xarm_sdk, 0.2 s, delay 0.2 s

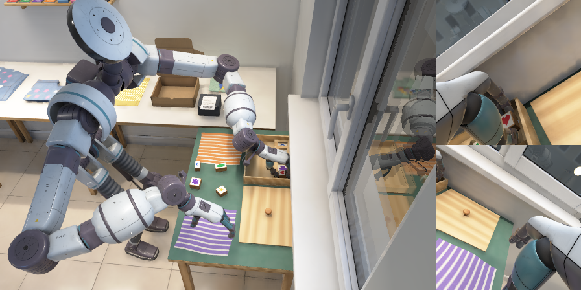R 603 -380 159, 0 0 -100, 100 0 0, 119, tips 21 -13 152, 30 130 154, 6 130 155. L 823 18 52, 26 5 -96, -96 -11 -27, 27, tips 22 -34 153, 30 -81 154, 6 -82 154. Camera 837 -1026 1270, -20 68 -71, 97 23 -5
right.set_servo_cartesian([602.6, -380.0, 159.3, 180.0, 0.0, 90.0])
right.set_gripper_position(850)
right.move_thumb(21.3, -13.4, 151.9)
right.move_index(30.0, 129.6, 153.6)
right.move_middle(5.7, 130.3, 154.5)
left.set_servo_cartesian([822.7, 18.3, 52.1, -164.4, 1.1, -83.0])
left.set_gripper_position(195)
left.move_thumb(22.1, -33.8, 152.6)
left.move_index(29.7, -81.2, 154.3)
left.move_middle(5.6, -81.7, 154.2)

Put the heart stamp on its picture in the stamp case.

right.set_servo_cartesian([602.6, -380.0, 159.2, 180.0, 0.0, 90.0])
left.set_servo_cartesian([821.5, 19.6, 50.1, -164.4, 1.1, -83.0])
left.set_gripper_position(87)
left.move_thumb(22.7, -43.8, 150.4)
left.move_index(29.6, -73.7, 152.4)
left.move_middle(6.6, -76.7, 152.2)
